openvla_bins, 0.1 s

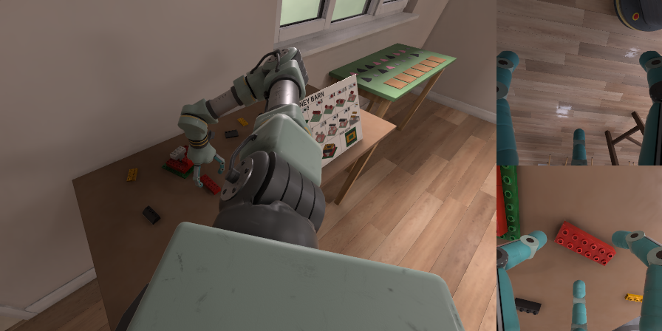R -158 30 762, 0 68 73, 70 53 -49, 85, tips 0 -51 146, 44 25 147, -44 25 147. L -157 705 -220, 0 68 73, 21 -72 66, 142, tips 0 82 147, 71 -41 147, -71 -41 147. Base. Head -78 47. Camera 1402, 0 -68 -73

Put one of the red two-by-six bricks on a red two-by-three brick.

128 128 128 128 128 128 154 128 128 128 128 128 128 128 128 128 128 128 128 128 128 128 255 128 128 128 128 128 128 128 128 128 128 128 128 128 128
